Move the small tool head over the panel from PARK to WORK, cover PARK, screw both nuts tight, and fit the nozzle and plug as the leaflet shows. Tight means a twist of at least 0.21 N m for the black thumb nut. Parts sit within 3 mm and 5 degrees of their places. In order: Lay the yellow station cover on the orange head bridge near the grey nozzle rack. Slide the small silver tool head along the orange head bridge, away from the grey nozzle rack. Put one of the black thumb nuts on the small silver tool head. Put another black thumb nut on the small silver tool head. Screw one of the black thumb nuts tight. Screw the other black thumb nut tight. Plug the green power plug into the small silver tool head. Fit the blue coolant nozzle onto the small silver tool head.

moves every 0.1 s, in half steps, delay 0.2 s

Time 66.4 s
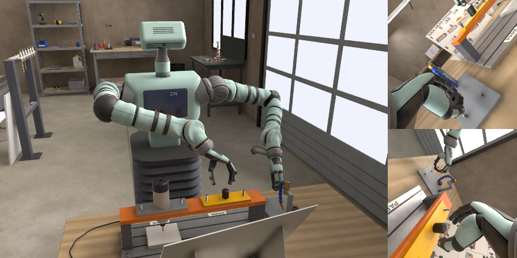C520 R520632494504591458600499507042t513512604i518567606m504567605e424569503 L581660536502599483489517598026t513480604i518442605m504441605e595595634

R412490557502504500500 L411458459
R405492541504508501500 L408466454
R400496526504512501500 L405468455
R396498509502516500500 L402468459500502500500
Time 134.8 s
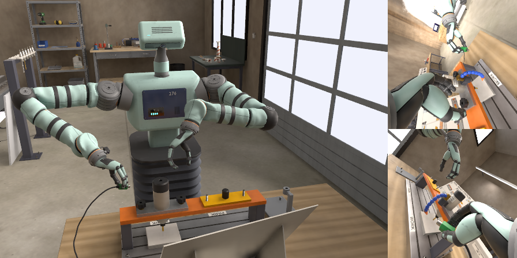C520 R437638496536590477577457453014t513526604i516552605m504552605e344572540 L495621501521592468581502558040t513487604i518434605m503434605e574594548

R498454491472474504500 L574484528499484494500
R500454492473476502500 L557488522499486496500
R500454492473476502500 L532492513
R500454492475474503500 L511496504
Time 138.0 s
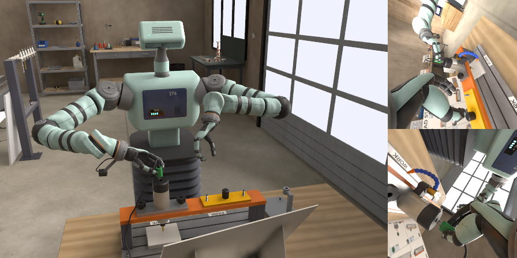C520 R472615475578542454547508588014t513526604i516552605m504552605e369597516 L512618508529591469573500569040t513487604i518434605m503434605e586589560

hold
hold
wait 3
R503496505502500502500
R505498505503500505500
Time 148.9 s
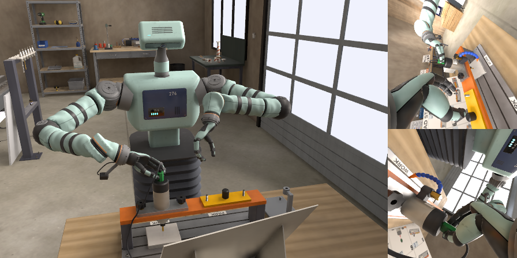C520 R472620475576548457546506588014t512527604i516553605m504553605e370597515 L512618507529591469573500569040t513487604i518434605m503434605e585589560

Rt499500500i500499500m500500501
Rt499499500i500501500m500501500
Rt499499500i500502500m500502500
Rt499499499m500502499
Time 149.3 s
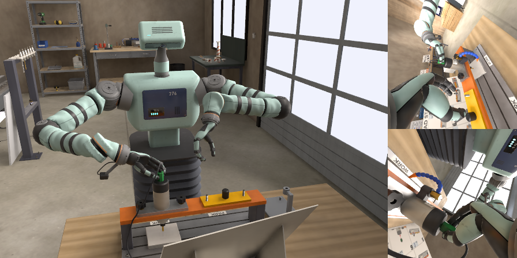C520 R472619475577547456547506588016t512525604i516554606m504554606e370597515 L512618507529591469573500569040t513487604i518434605m503434605e585589560

Rt500498500i500502500m500503500
Rt500491500i500508500m500508500
Rt500489500i501509500m500509500
Rt501492500
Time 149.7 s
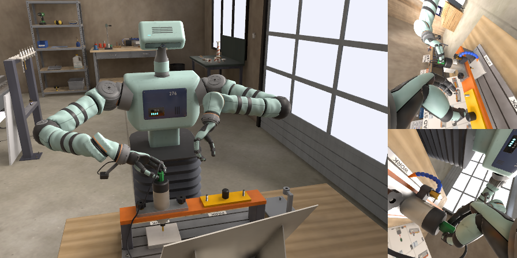C520 R472619475577547456547506588023t512522604i516558606m504558605e370597515 L512618507529591469573500569040t513487604i518434605m503434605e585589560

hold
Ri501501500
hold
hold
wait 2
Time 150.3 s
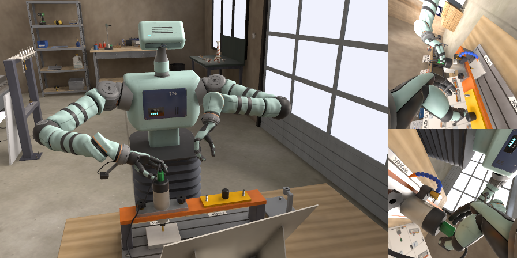C520 R472619475576547456547506588039t513514604i518565606m504565605e370597515 L512618508529591469573500569040t513487604i518434605m503434605e585589560

hold
R490492508
R476482517
R460472526
R446464532
R435458537500498500500
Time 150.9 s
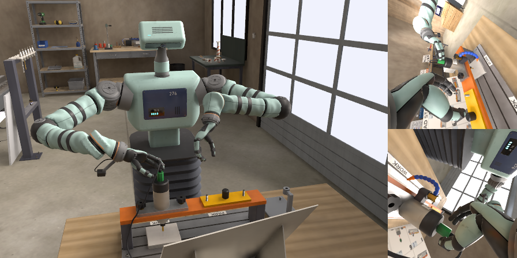C520 R467616478576547456547506588039t513514604i518565606m504565605e365595518 L512618507529591469573500569040t513487604i518434605m503434605e585589560

R429456538
R433458535
R447466530
R465478519
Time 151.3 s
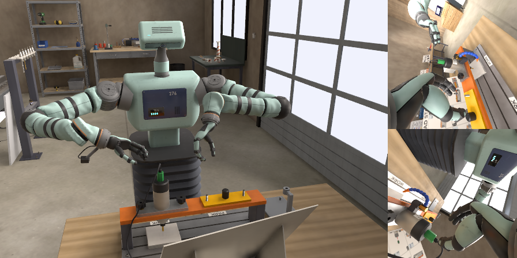C520 R452607486576547456547507588039t513514604i518565606m504565605e353588528 L512618508529591469573500569040t513487604i518434605m503434605e585589560

R486490507
hold
hold
hold
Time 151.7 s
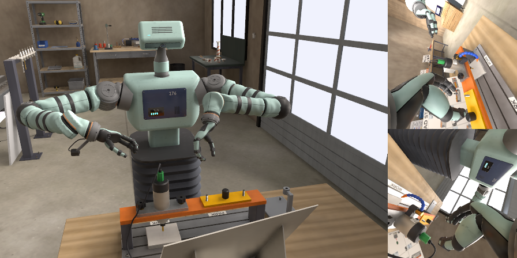C520 R448605488577547457546506588039t513514604i518565606m504565605e350585531 L512618508529591469573500569040t513487604i518434605m503434605e585589560

R501496504
hold
hold
hold
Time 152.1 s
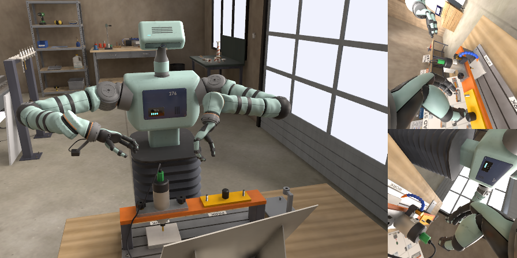C520 R448605488577547457546506589039t513514604i518565606m504565605e350585531 L512618508529591469573500569040t513487604i518434605m503434605e585589560

hold
hold
hold
hold
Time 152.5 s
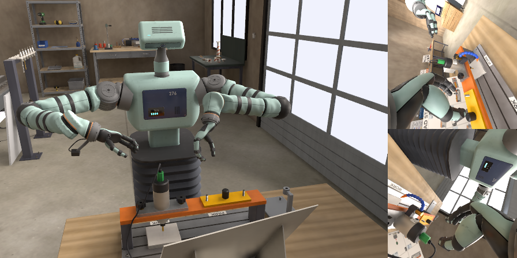C520 R448605488577547457546506589039t513514604i518565606m504565605e350585531 L512618507529591469573500569040t513487604i518434605m503434605e585589560

hold
hold
hold
hold
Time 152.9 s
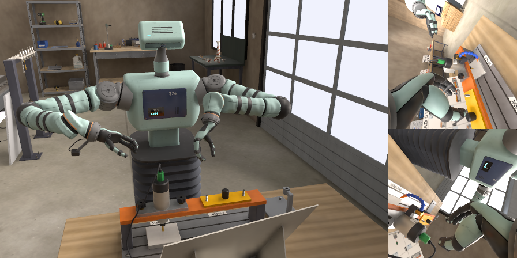C520 R448605488577547457546506589039t513514604i518565606m504565605e350585531 L512618508529591469573500569040t513487604i518434605m503434605e585589560

done
